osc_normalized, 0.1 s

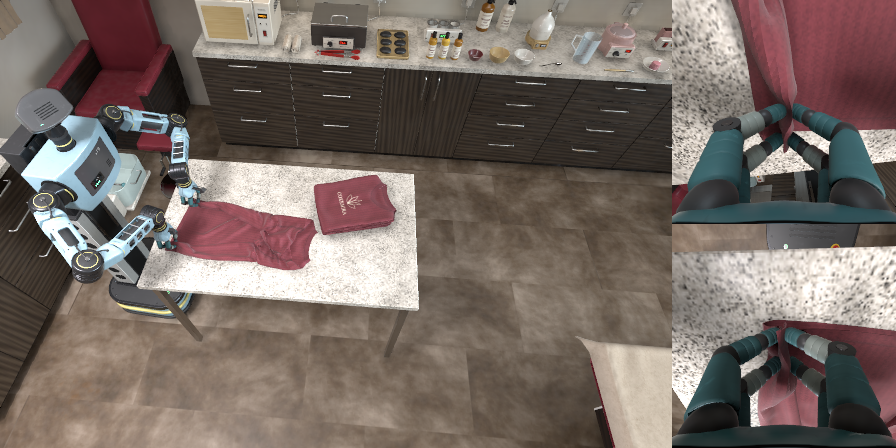R 357 -121 34, -1 0 -100, -6 100 0, 0, tips 18 -10 129, 19 7 128, -19 8 129, -19 -9 129. L 381 111 42, -1 0 -100, -11 -99 0, 1, tips 19 12 128, 19 -5 127, -19 -7 128, -19 9 128. Base. Camera 1197 -912 1540, -8 56 -83, 99 15 1

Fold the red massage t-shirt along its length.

[0.004, 0.018, -0.013, -0.002, -0.006, -0.020, 1.00, 0.000, 0.000, 0.000, 0.000, 0.000, 0.000, 0.000, 0.000, 0.000, 0.000, 0.000, 0.000, -0.002, -0.029, -0.020, 0.001, -0.001, 0.022, 1.00, -0.001, -0.006, 0.000, 0.000, 0.000, 0.000, 0.000, 0.000, 0.000, 0.000, 0.000, 0.000, 0.000, 0.000, 0.000]
